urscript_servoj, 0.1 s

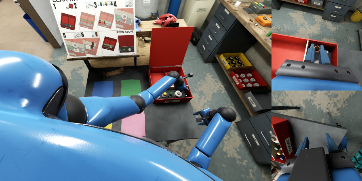R joints 12 2 108 11 -105 31, 464 -257 78, 13 16 -98, -63 -75 -21, 59. L joints -23 33 56 29 -57 134, 656 -127 85, 34 -58 -74, -87 -50 0, 18. Torso joints 716. Base. Head 26 60. Camera 90 29 825, 45 22 -87, 44 -90 0
servoj([0.2131, 0.0429, 1.8899, 0.1900, -1.8322, 0.5494]) # right
rq_move(96) # right
servoj([-0.4024, 0.5735, 0.9753, 0.5013, -0.9865, 2.3360]) # left
rq_move(205) # left
set_torso([0.716])
set_base([0.000, 0.000, 0.0000])
set_head([0.4514, 1.0495])

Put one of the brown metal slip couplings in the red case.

servoj([-0.4025, 0.5761, 0.9553, 0.5069, -0.9707, 2.3256]) # left
rq_move(230) # left
set_head([0.4489, 1.0500])
